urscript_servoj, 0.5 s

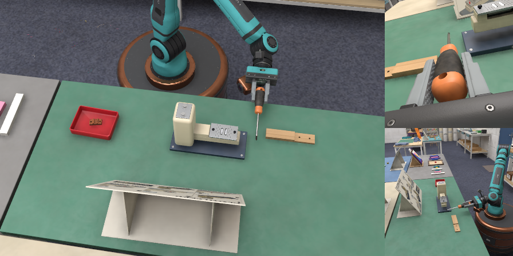R joints -57 -1 124 -101 58 -56, 566 436 71, 99 -1 -16, 0 -100 1, 33. Camera 1518 351 1295, -54 -9 -83, -14 99 -2
servoj([-0.9925, -0.0115, 2.1713, -1.7697, 1.0101, -0.9771])
rq_move(179)

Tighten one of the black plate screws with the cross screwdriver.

servoj([-0.9236, -0.0779, 1.9578, -1.2227, 0.8619, -1.5522])
rq_move(252)
